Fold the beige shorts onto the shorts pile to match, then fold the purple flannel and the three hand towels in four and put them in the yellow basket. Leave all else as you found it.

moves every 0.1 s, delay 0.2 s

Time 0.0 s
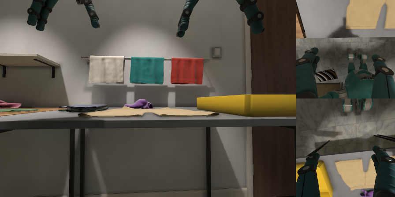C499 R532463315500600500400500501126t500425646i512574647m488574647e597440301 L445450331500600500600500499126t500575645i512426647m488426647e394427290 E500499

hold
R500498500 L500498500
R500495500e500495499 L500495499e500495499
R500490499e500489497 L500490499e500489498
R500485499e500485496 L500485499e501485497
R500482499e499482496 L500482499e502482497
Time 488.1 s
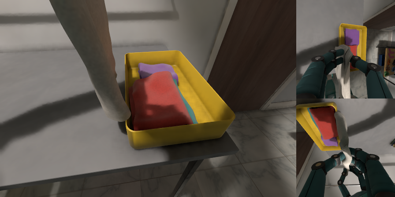C542 R476492293493585552401500488002t500491644i512510646m488510646e546435296 L471492328527592530595470508004t500510643i512489645m488490645e396464273 E492542

R501508500 L502508500499500501500
R503512500498500500500 L504512501498500502500
R504515501497500500500 L505515501498500503500
R507514502496500499500 L508514502498500504500
R509512501496500499500 L511512502498500503500
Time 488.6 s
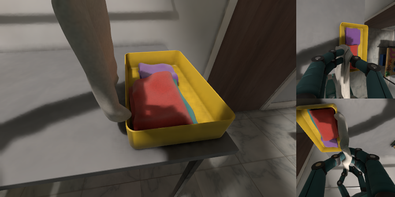C542 R476495293494586550401500488002t500491644i512510646m488510646e547437297 L472495328525593529596472508004t500510643i512489645m488490645e397465273 E492542

R513509501496501499500 L515508502498500502500
R517506502497501498500 L518506502499499502500
R520504503497500498500 L521504503499500502500i500508497
R522503503497500498500 L522504503498500501500
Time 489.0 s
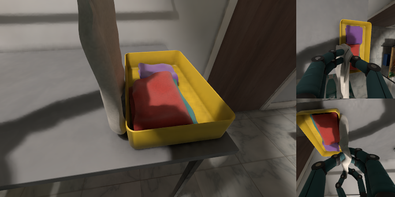C542 R481500294495589545401500488002t500491644i512510646m488510646e551441299 L476500329521594526597476509004t500510643i512489645m488490645e403466277 E492542

R522503502497501498500 L523504503498500501500
R521505502497501498500 L522505503498500502500
R520506503496500498500t500510496 L520505503498500502500
R520507503495500498500 L519507503498500502500
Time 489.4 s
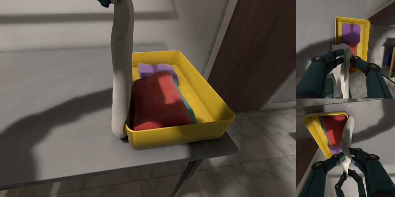C542 R489502295497591542401502489002t500491644i512510646m488510646e560442299 L485502330519595523597479510004t500510643i512489645m488490645e412465281 E492542

R519508503495500498500 L519508503498500502500
R519508503496501498500m500491497 L519508502498500502500
R519509503495501498500i500490497 L518509502497500502500
R518509502495500498500 L518510503497500502500
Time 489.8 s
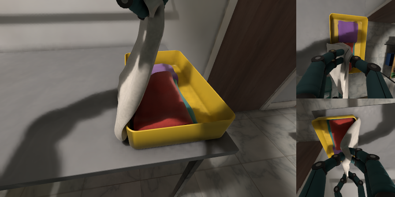C542 R499505296500594535401505489002t500491644i512510646m488510646e569445299 L495505331515597520598482510004t500510643i512489645m488490646e422465284 E492542

R517510502495500498500i500490496m500491496 L518510503498500501500
R517510503496500498500t500511495i500490496m500490496 L518510502498500501500
R517511503496501498500 L517511502498500500500
R517511502496501499500 L517511502498500500500m500508497
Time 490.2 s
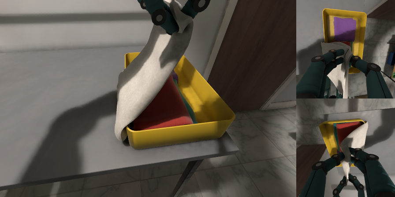C542 R507509297503596528401507489002t500491644i512510646m488509646e577448298 L503510332513598515598486511004t500510643i512489645m488489646e432466286 E492542

R517512502495500499500e518504495 L517512502497500500500
R517512503495500499500 L517513502
R516513503496500499500 L516513502498500499500
R516513503496500498500 L515513502497500499500
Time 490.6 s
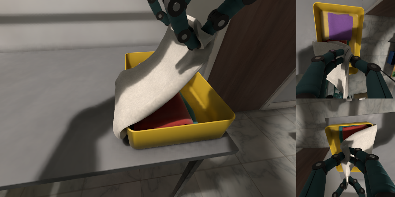C542 R515515298505598521401508489002t500491644i512510646m488509646e585451296 L511515333512599511598487512004t500510643i512489645m488489646e441467286 E492542

R515513502496501498500 L515514503497500500500
R514514502496501498500 L515515503498500500500
R513516502497500498500 L514515502498500499500
R512516502497500497500 L512515501498501499500
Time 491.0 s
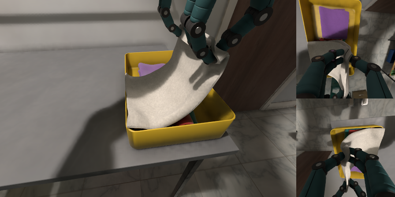C542 R521520299507598516401509489001t500491644i512510646m488509646e591454294 L517520334513599507598486512004t500510643i512489645m488489646e450470286 E492542

R510515501497500497500 L510515501498501500500
R508513501498500498500 L509513502498500500500
R506510501 L507510501
R504507501499500499500 L504507501
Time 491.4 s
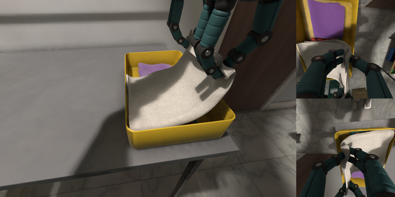C542 R527527300511599510401512489002t500491644i512510646m488509646e594458293 L523527334513599504598486511004t500510643i512489645m488489646e458472284 E492542

R502504500 L501504500500500500500
hold
hold
hold
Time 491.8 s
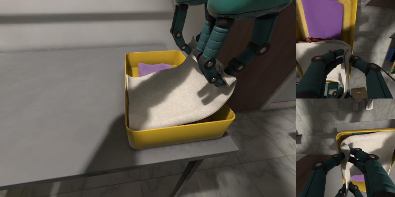C542 R529531300513599508402514488001t500491644i512510646m488509646e595459293 L525531335514599502598486512004t500510643i512489645m488489646e462473283 E492542

hold
hold
L500499500
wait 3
R501499501 L501499501
R503498502 L502499502
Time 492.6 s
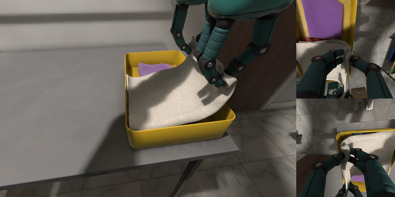C542 R529531300513599508402514488001t500491644i512510646m488509646e595459293 L525531335514599502598486512004t500510643i512489645m488489646e462473283 E492542

R505497503500500499500 L505498502500500499500
R506497503 L507498502
R507497502501500499500 L508497503501500499500
R508496502501500499500 L508496503
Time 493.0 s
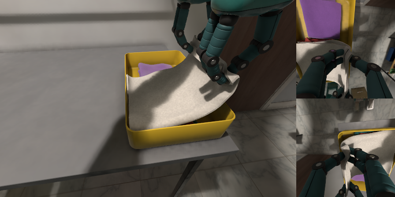C542 R530530301513599508402514488002t500491644i512510646m488509646e596459293 L526530335514599502598486512004t500510643i512489645m488489646e464473283 E492542

R509495502 L509495502501500499500
R509495502501500499500 L509495501501500499500
R508495501 L508496501501500499500
R506496501501500499500 L507496501501500499500
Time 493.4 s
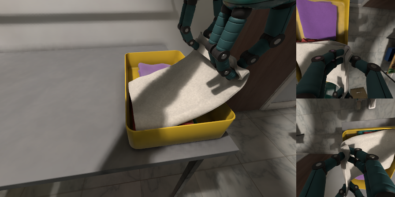C542 R534528302515598509402516489002t500491644i512510646m488509646e599457291 L530529336515599503598484512004t500510643i512489645m488489646e468471281 E492542

R505497501 L505496501501500499500
R504497500 L504497500
L502499500
hold
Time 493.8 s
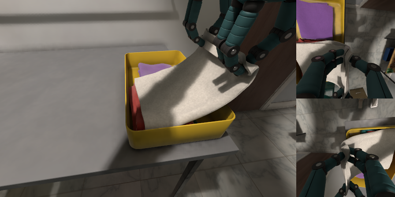C542 R537527302516598511402517489002t500491644i512510646m488509646e601456289 L533527337517598505598483511004t500510643i512489645m488489646e471470280 E492542

hold
hold
R497500500 L497500500
R494500499 L494500499
R491500499 L491500498499499501500
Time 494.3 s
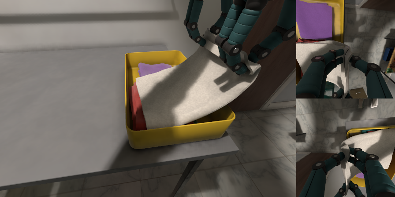C542 R537526302516598511402517489002t500491644i512510646m488509646e601456289 L533527337517598505598483511004t500510643i512489645m488489646e472470280 E492542

R488500498499500501500 L488499498
R486501497 L485499498499500501500
R484501497499500501500i500490496 L483500498498500502500
R484501497499500502500e488500506 L482500497498500502500
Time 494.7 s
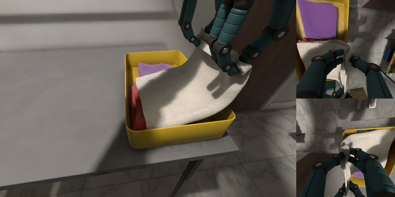C542 R533526302515598510402516489002t500491644i512510646m488509646e598456291 L529526336516599504598484512004t500510643i512489645m488489646e466470282 E492542

R484502497498500503500e489500505 L483500496499500502500
R484502496498500503500 L483501496499500503500
R484502496499500503500 L483503496499500503500
R485502497499500503500 L484503496499500503500
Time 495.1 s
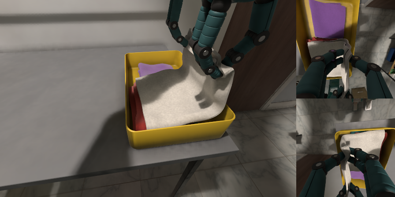C542 R526527300512599508402513488001t500491644i512510646m488509646e593457294 L521527335512599502598487513004t500510643i512489645m488489646e458471284 E492542

R486504498499500503500 L485504497499500503500
R486506498499500503500 L485505497499500503500
R486507498499500504500 L485507497500500504500
R486508498500500504500 L485509498500500504500
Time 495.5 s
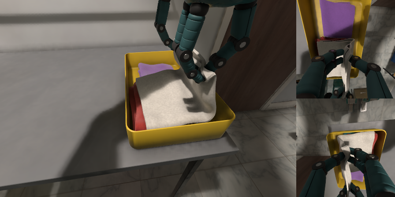C542 R519529299508599506401508488001t500491644i512510646m488509646e589459296 L514528333508600501599492513004t500510643i512489646m488489646e452472285 E492542

R487510498500500504500 L486510499499500504500
R488511499499500504500 L486510499499500504500
R488511498499499504500 L487511499499500504500e495508500
R488511498499499505500 L487512498499500504500e496508499
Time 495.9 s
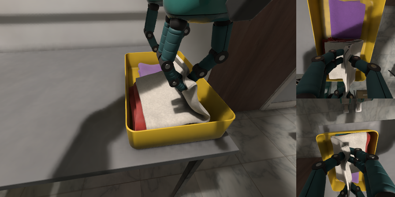C542 R513533298502600506401503488001t500491644i512510646m488509646e586463297 L507532332502600501599498513004t500510643i512489646m488489646e448474285 E492542

R489512498499500505500 L488512498500500505500e497506499
R490512498499500505500 L488511499500500505500
R490514498499500504500 L488514499499500505500
R490512500499500505500 L488512500499500505500
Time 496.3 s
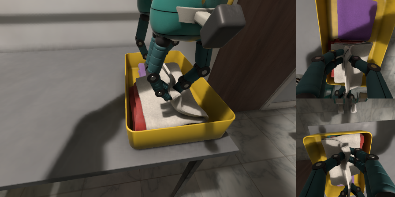C542 R508537297496600504401496488001t500491644i512510646m488509646e584467298 L502537332496600500599504513003t500510643i512489646m488489646e446476285 E492542

R490512499499500505500 L489512499499500504500
R492511498499500504500 L491512499500500504500
R493510499499500503500 L491510499500500504500
R494507500500500503500 L493508499
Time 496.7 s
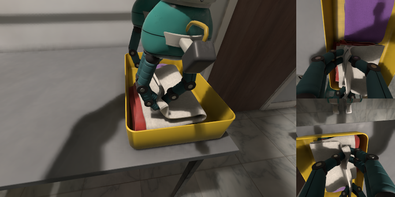C542 R503543297488599502401489488001t500491644i512510646m488509646e583472298 L496543331489599499599512513003t500509643i512489646m488489646e445479285 E492542

R496505499 L495505499500500502500
R498503499500500501500
L500500500
hold
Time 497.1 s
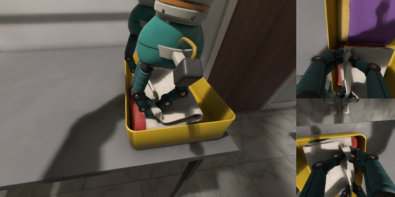C542 R501546296485599502402485488001t500491644i512510646m488509646e583475298 L493546331485599499598515512003t500509643i512489646m488489646e444480285 E492542

hold
R500498500t500509496i500491496m500492497 L500499500t500493498i500508497m500508497
R500497500t500503498i500496498m500497498 L499498500t500499500i500502499m500502499
R500496500t500489501i500509500m500510500 L499497501499500500500t500511502i500492500m500492500
R500496500t500493501i500504500m500505500 L499496501t500509502i500494500m500494500
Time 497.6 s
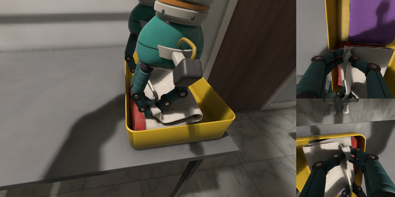C542 R500546296485599502402485488001t500491644i512510646m488509646e583476298 L493546331484599499598516512003t500509643i512489646m488489646e445480285 E492542

R499494500t500484502i500513500m500514501 L497494500t500517502i500486500m500486500
R497492500t500494501i500505500m500505501 L495492499t500506501i500495501m500495501
R495491500t500489500i500511500m500511500 L494490499t500509500i500491500m500491500
R495491499t500497500i500504500m500503500 L494490499t500503500i500496500m500496500
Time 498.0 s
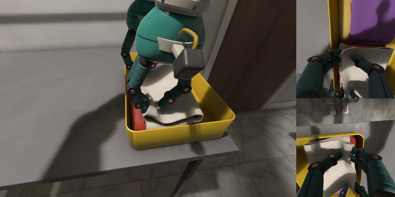C542 R500543296485599502402485488021t500480645i512518647m488518647e583474298 L492544331484599498598516512025t500522645i512480646m488480646e444479285 E492542

R497490499t500494500i500507500m500507500 L495491500501500499500t500505500i500495500m500495500
R498490499501500499500i500504500m500504500 L498491500501500497500t500504500i500496500m500496500
R499487500503500498500t500496500i500504500m500505500 L498487500502500496500
R499483500504500497500t500497500i500503500 L497483499503500495500t500503500i500497500m500497500
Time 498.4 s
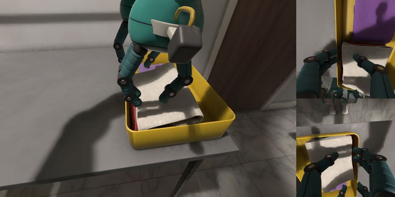C542 R498540296485599502402485488033t500474646i512524647m488524647e581472299 L490540331485599499598515512035t500527645i512474646m488474647e440477285 E492542

R499479500504500497500t500497500i500503500m500503500e493481503 L497480500504501493500
R500478499505500497500t500497500i500503500m500503500 L498479500504501493500t500502500i500498500m500498500
R503479500506501497500m500502500 L499479501504500494500i500498500m500498500
R506479501506501499500t500498500i500502500m500502500 L500479503504500495500t500502500i500498500m500498500
